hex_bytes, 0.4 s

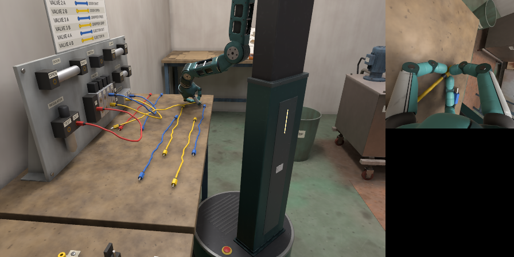R 23 478 1411, 45 75 49, 89 -33 -32, 13, tips 0 -15 139, 7 4 138, -18 10 138. Base. Camera 1290, -1 42 91, 100 2 0

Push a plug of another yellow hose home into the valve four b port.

800800800800800800C1180079D7E48B986C7F77B88347ED800800800
